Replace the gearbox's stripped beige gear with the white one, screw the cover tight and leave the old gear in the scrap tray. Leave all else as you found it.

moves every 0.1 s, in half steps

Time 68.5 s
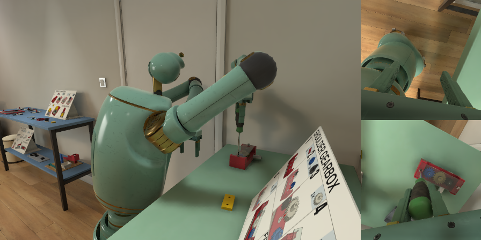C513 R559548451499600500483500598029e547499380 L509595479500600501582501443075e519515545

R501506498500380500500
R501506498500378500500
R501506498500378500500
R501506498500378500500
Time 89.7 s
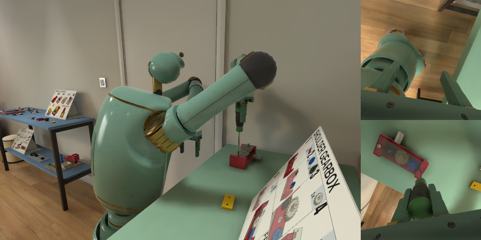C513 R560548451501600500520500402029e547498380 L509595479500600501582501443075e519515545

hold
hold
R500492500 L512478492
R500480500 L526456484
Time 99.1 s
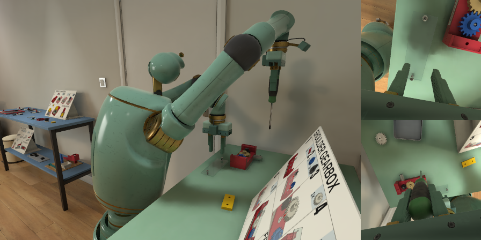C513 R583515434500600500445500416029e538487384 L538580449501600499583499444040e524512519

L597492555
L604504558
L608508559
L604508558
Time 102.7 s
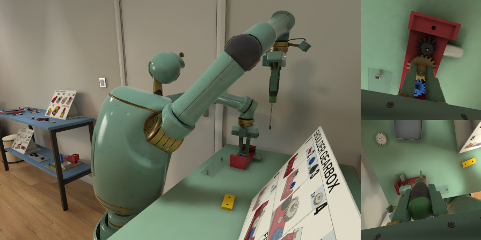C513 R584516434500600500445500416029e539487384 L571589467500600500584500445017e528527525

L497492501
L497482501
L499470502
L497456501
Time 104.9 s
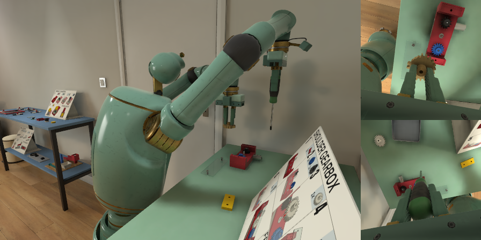C513 R583516431500600499443499418029e537487382 L551554462500600500582500443017e519502526

B499501466
B499501457
B499501450
B499502443
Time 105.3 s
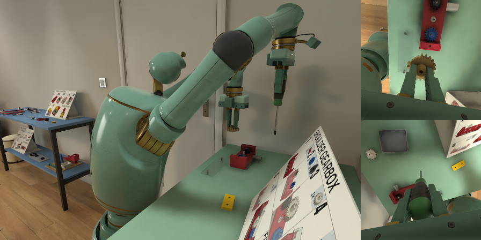C513 R579516413500600500434500425029e528487371 L552554448500600500575500434017e527502516

B499502436
B499502430
B499502426
B499502422
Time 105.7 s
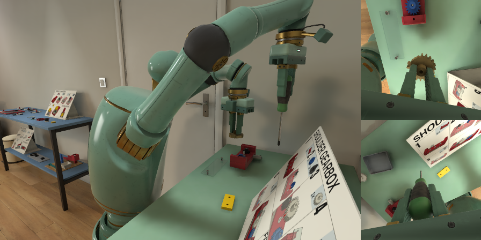C513 R569516386500600500420500440029e510487355 L549554426500600500560500420017e538502497

B499502419
B499502416
B498502416
B498502416
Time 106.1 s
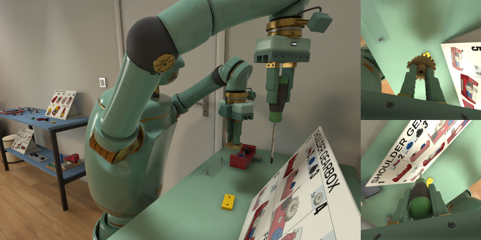C513 R549516357500600500408500461029e484487341 L539554400500600501539500408017e546502472

B499502417
R499498502 B499503418
B499503421
B499502425
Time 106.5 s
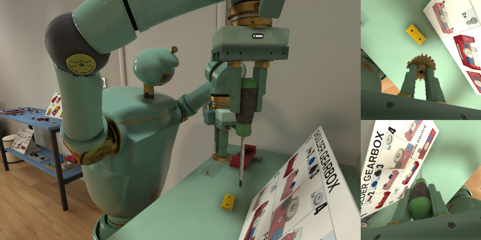C513 R523516334500600500401500485029e456488333 L524554378500600501516501401017e548502446

B499501430
B499501436
B499502442
L500498503498500501500 B499502449
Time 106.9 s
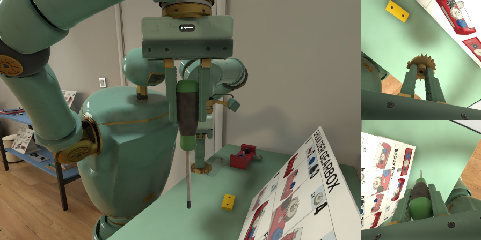C513 R499516320500600500400500504029e433488332 L508554363500600501496501400017e545502425

B499501457
B499500465
B499501473
B500501482
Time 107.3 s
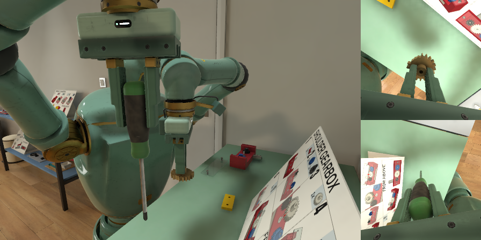C513 R484516314500600500401500515029e420488334 L497554356500600500485500401017e542502414

B500500491
hold
hold
hold
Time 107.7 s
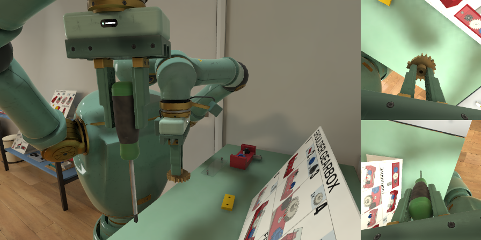C513 R482516313500600500401500516029e418488334 L496553355500600500484500401017e541502412

L517502514
L537506531
L562510551
L579514566
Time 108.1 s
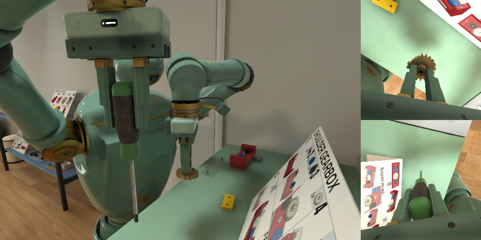C513 R482516313500600500401500516029e418488334 L503555361500600499484499401017e549503418

L587516571
L589516573503502500500
L589516573
L591516573
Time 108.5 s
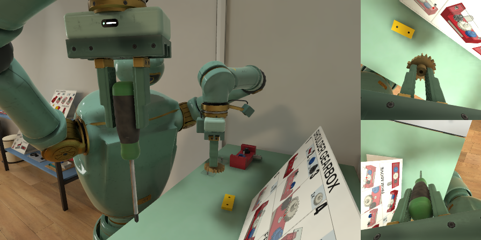C513 R482516313500600500401500516029e418488334 L522559376499600499483499401017e565507435

L590516571
L589516570
L593516566
L596516560
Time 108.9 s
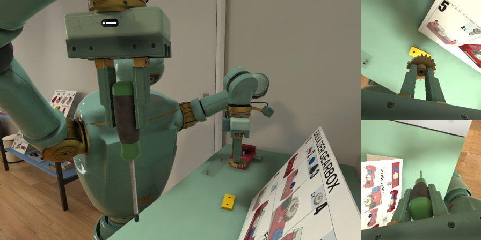C513 R482516314500600500401500516029e418488334 L542562390499600499483499401017e575514454

L600516550501502499500
L603516542
L607514535
L610514529e507526544
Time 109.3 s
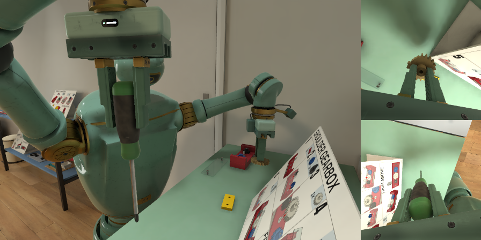C513 R482516314500600500401500516029e418488334 L563566399499600500482500402017e579523469

L613514523
L613514523
L613514524
L614514525
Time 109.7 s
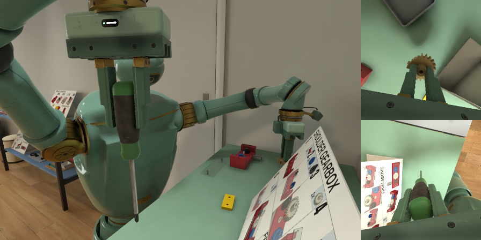C513 R482516314500600500401500516029e418488334 L587569403499600500482500402017e580528474

L616514524500502497500
L614514522
L612514522
L606514522
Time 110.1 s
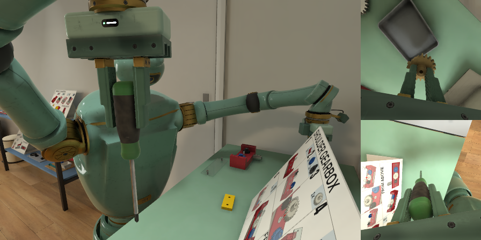C513 R482516314500600500401500516029e418488334 L611572408499600500482500402017e581532472

L582510518
L555506513
L528502506
hold
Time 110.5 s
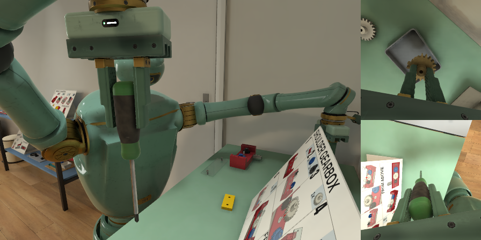C513 R482516314500600500401500516029e418487334 L624574410500600500482500402017e581534467

L500498500
hold
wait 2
L499498499
hold
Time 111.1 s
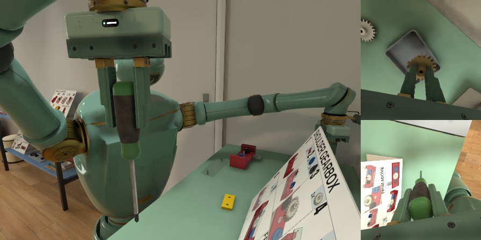C513 R482516314500600500401500516029e418488334 L624574410500600500482500402017e581534467

hold
L500498500
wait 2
L494520511
L489546523
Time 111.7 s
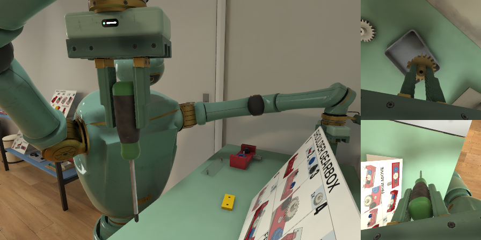C513 R482516313500600500401500516029e418487334 L624575410500600500482500402017e581535468

L488570525e500526542
L489580520
L493568513
L497548506
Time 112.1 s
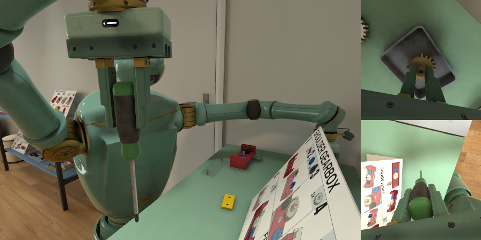C513 R482516314500600500401500516029e418488334 L622591414500600500482500402017e581541474

L499528501
L499514501
L499504501
hold
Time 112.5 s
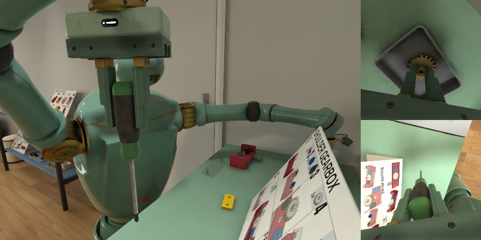C513 R482516314500600500401500516029e418488334 L622595415500600500481500402017e581542475

hold
L500502500500500500519
hold
hold
hold
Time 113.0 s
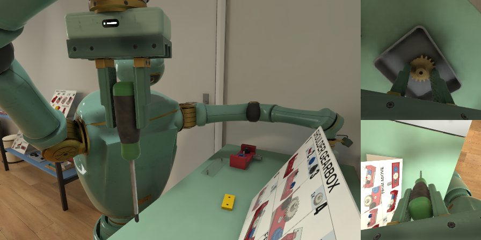C513 R482516314499600500401499516029e418488334 L622595414500600500481500402036e581543475

L499494501
L499478501
L500458503
L501430504
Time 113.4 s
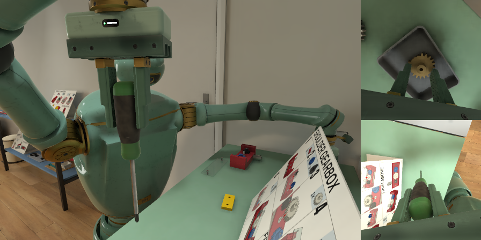C513 R482516314500600500401500516029e418488334 L622591415500600500482500402036e581541475

L506416511500500500539
L521438536
L539470563
L553492582
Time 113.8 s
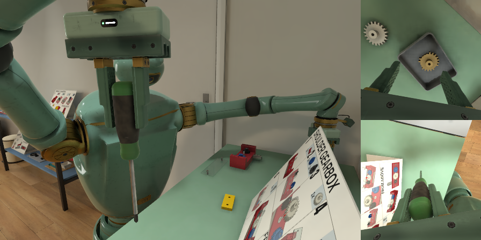C513 R482516313500600500401500516029e418488334 L626579422500600500481500402075e581537477

L556498588
L554502590
L552502584
L541502564
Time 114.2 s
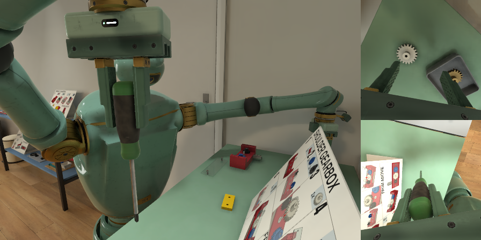C513 R482516314500600500401500516029e418488334 L638579440500600500482500402075e580538481

L527500541e500494500
L511500520
L504498507
hold
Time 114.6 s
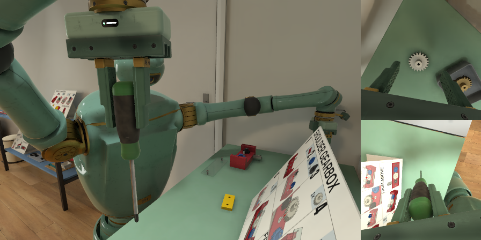C513 R482516314500600500401500516029e418488334 L642579446500600500481500402075e580537481

L500498500500500500500
hold
hold
L487522504500506500497
L477546505500512500500
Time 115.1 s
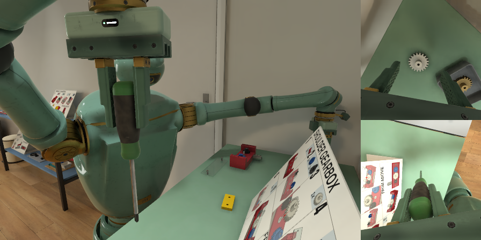C513 R482516313500600500401500516029e418488334 L641581445500600500480500402072e580538482

L477558508500512500500
L484558507500508500500
L491554503
L496546501
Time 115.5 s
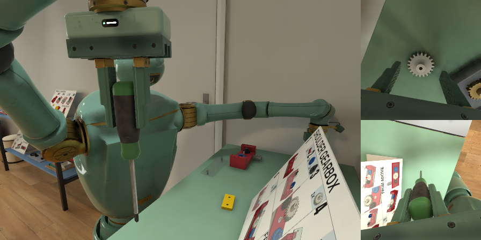C513 R482516314500600500401500516029e418488334 L638593447500600500474500403072e579543488

L499534501
L499522501
hold
hold
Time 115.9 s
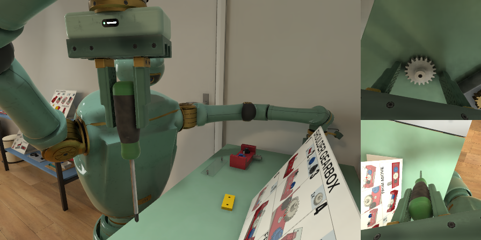C513 R482516314500600500401500516029e418488334 L638599447500600500474500403072e579545488

hold
L499500501500500500460
L499500501500500500460
L500498500500500500460
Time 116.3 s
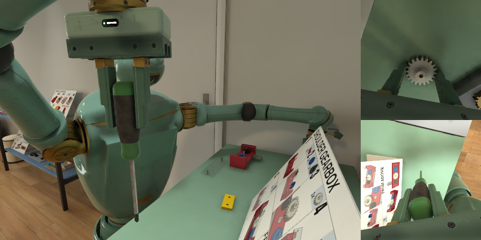C513 R482516314500600500401500516029e418488334 L638599447500600500474500403053e579545488

L500498500500500500490
L500498500500500500490
L499498501500500500490
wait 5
L500476500
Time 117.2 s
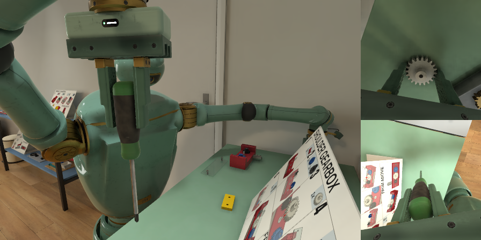C513 R482516314500600500401500516029e418488334 L638598447500600500474500403053e579545488

L499450501
L494420500
L483408494
L452424480
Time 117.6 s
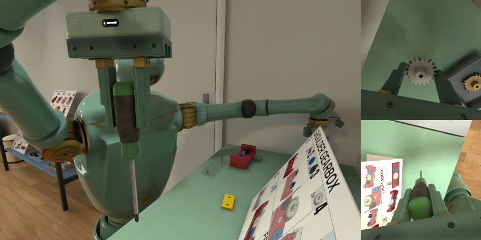C513 R482516314499600500401499516029e418488334 L637584446500600500474500403053e579541488

L415454465499498501500e486482539
L390476457
L376486454500498503500
L370490451
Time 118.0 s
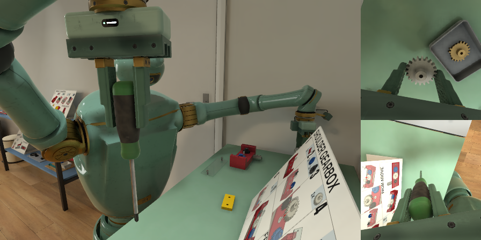C513 R482516314499600500401499516029e418488334 L616577438501600500475500403053e576539497

L372490450500498503500
L372490450
L372490450500498503500
L372490450
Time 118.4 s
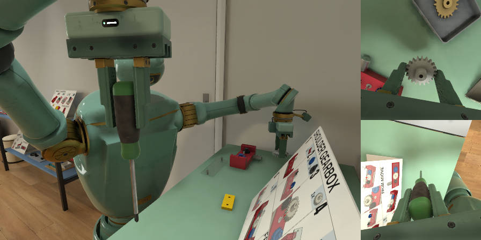C513 R482516314499600500401499516029e418488334 L589575427502600500476500403053e575537497

L372490450500498503500e512472463
L375492447500498503500
L377492441500498503500
L385496431500498503500
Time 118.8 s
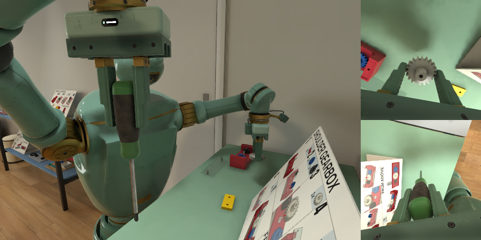C513 R482515314500600500401500516029e418487334 L563573416501600500478500402053e578531486

L392496421500498503500
L397498413
L403500404499496501500
L407502400
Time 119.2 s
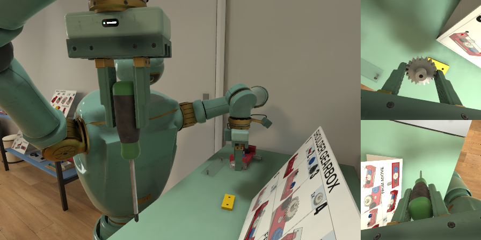C513 R482516314500600500401500516029e418487334 L542573398501600501480501402053e579524460

L410504397
L412504396
L410504395496498501500
L409504393496496501500
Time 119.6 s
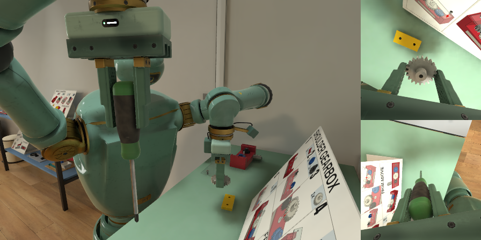C513 R482516314499600500401500516029e418487334 L523574377500600501481501402053e569520432

L410502395
L412502396499498501500
L416504400499498501500
L433504423497498500500
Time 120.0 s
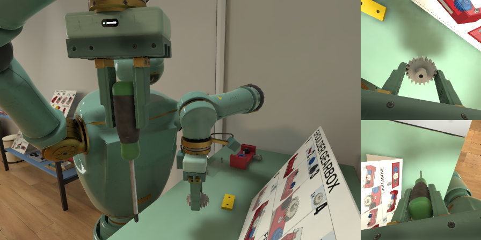C513 R482516313500600500401500516029e418487334 L505575355500600501483501402053e552520410

L454502447
R500498503 L478500474
L490500493
hold
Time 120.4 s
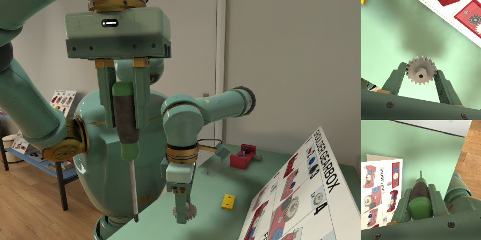C513 R482516313500600500401500516029e418487334 L499575348500600500483500401053e545521404

hold
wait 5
B500500501
B500500507
B501500516
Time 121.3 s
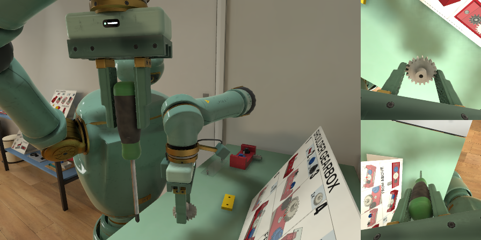C513 R483516314500600500401500515029e419487334 L500575349500600500484500401053e545521405

B501499526
B501499534
B501499542
B501499549
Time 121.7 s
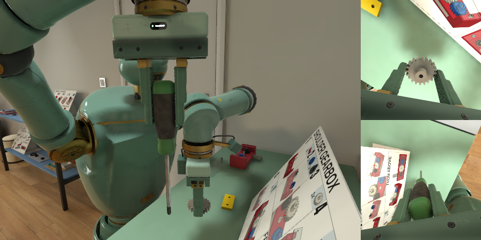C513 R496516318500600500400500506029e430487332 L510575355500600500493500400053e549521415

B502499557
B502499563
B502498569
B502498574
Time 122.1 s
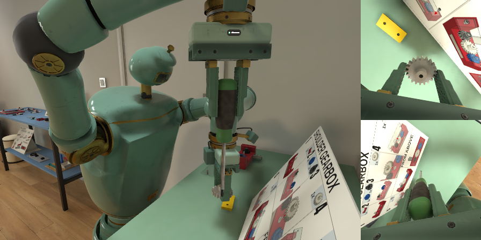C513 R520516331499600500401499488029e453487333 L526575369500600500512500401053e555521436

B502498578
B503498581
B503498583
B503499584
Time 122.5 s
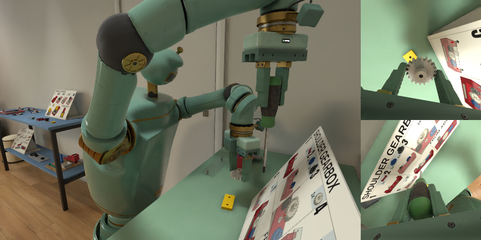C513 R547516353499600500406499465029e481487339 L544575391500600500535500406053e555521463

B502499584
B502498584
B502498582
B503498580
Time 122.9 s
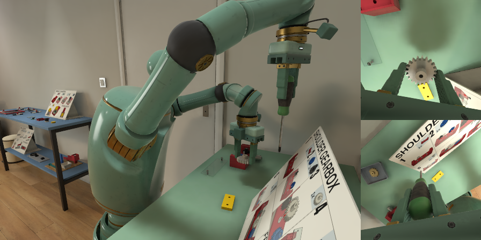C513 R568516382500600500418499443029e507487352 L556575419500600500557500418053e549521491

B503498575
B502499571
B502499565
B502499560
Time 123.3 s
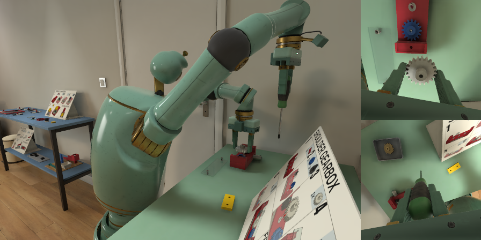C513 R580516410500600500432499427029e527487368 L560575444500600500573500431053e539521513

B502499553
B501499545
B501499537
B501499529
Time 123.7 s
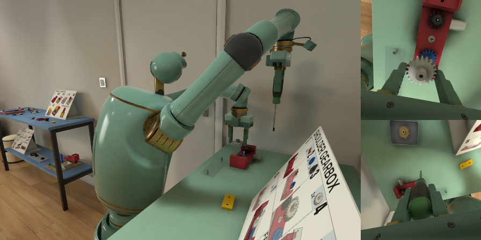C513 R585516430500600499443499418029e538487381 L561575460500600500581500442053e530521526

B501499521
B500500512
hold
hold
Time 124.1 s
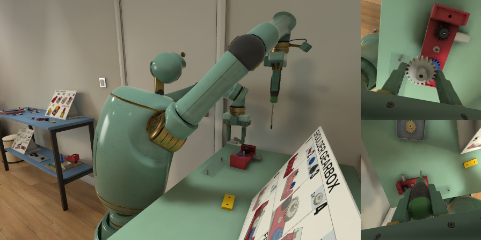C513 R585516436500600499446499416029e541487385 L560575465500600500584500445053e527521530

hold
hold
hold
hold
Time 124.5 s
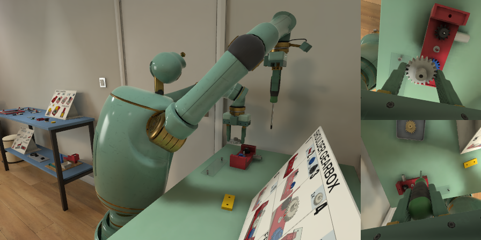C513 R585516436500600500446500416029e541487385 L560575465500600500584500445053e527521529

L511504505
L527512513
L546520521500502500500
L557524525
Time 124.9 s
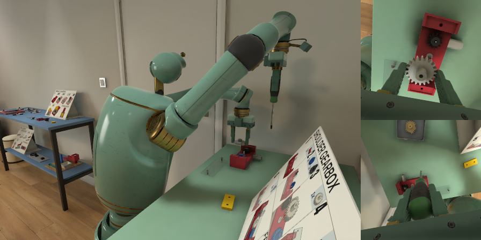C513 R585516436500600500446500416029e541487385 L567578468500600500583500445053e528524529

L549520522
L533514515
L514504508501502498500
hold
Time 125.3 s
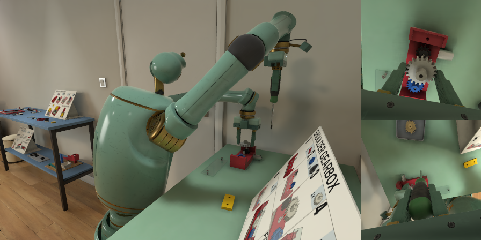C513 R585516436500600500446500416029e541487385 L574581471500600500583500444053e529528528

L500498500
hold
L498500499
L494502493
L490508487
